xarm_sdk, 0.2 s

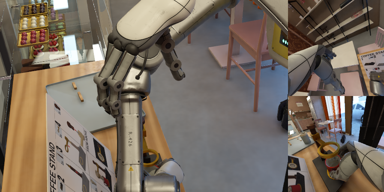R 510 -148 62, 13 -65 -75, -98 -19 -1, 46, tips 13 19 134, 26 81 136, 6 81 135, -11 46 60. L 663 96 565, 0 0 -100, -100 0 0, 104, tips 9 10 133, 25 -112 135, 7 -113 135, -11 -113 131. Base. Camera 921 519 899, -42 -69 -58, -83 56 -7
right.set_servo_cartesian([509.8, -148.1, 62.0, -179.6, -41.7, -79.6])
right.set_gripper_position(377)
right.move_thumb(13.4, 19.0, 134.1)
right.move_index(25.6, 81.3, 135.6)
right.move_middle(6.2, 80.9, 135.1)
right.move_ring(-10.9, 46.4, 59.8)
left.set_servo_cartesian([663.4, 95.6, 565.3, 179.9, 0.0, -90.0])
left.set_gripper_position(850)
left.move_thumb(8.8, 9.9, 133.1)
left.move_index(24.9, -112.5, 134.8)
left.move_middle(6.5, -112.5, 135.3)
left.move_ring(-11.3, -113.2, 131.3)
base.move(0.0, 0.0, 0.0)

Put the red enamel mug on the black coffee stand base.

right.set_servo_cartesian([509.1, -148.2, 57.2, -179.6, -41.7, -79.6])
right.set_gripper_position(256)
right.move_thumb(16.4, 62.0, 119.1)
right.move_index(23.2, 58.5, 130.3)
right.move_middle(6.0, 59.5, 128.0)
right.move_ring(-10.8, 46.2, 60.2)
left.set_servo_cartesian([663.3, 95.5, 565.4, 179.9, 0.1, -90.0])
